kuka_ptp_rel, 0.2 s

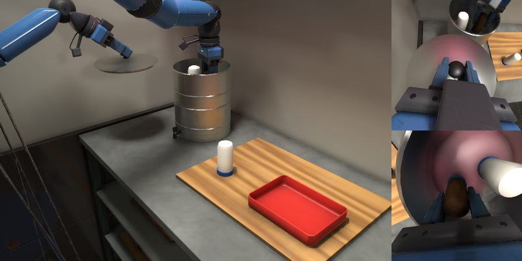R joints 2 48 34 0 -81 36, 685 -242 207, 1 0 -100, 62 78 0, 45. L joints -25 -1 116 8 -66 -10, 524 -20 323, 63 -43 -64, -57 -82 0, 33. Torso joints 845. Base. Camera -342 -816 614, 76 47 -45, 52 -86 -2

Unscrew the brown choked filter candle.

R: PTP_REL {A1 0.08, A2 -0.21, A3 0.63, A4 0.14, A5 -0.39, A6 -19.89}
R: GRIP(35.0)
L: PTP_REL {A1 -0.08, A2 -0.01, A3 0.03, A4 -0.09, A5 -0.01, A6 0.07}
L: GRIP(1.1)
